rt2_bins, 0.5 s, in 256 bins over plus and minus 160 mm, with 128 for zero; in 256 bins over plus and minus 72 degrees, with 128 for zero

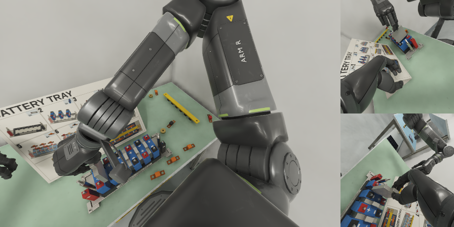R 316 32 178, 28 -3 -96, 15 99 1, 7, tips 16 33 125, 24 54 126, 6 56 125, -10 43 56, -22 42 51. L 459 238 155, 0 0 -100, 26 97 0, 23, tips 15 -28 124, 24 -66 125, 6 -65 125, -10 -40 66, -21 -39 59. Base. Head -42 45. Camera 85 -53 531, 48 -47 -74, -67 -74 5

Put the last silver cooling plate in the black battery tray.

0 128 129 122 128 128 128 255 128 128 128 128 128 128 128 128 128 128 128 128 128 128 128 128 128 128 128 128 128 196 128 128 128 128 128 128 128 128 128 128 128 128 128 128 128 128 128 128 128 128
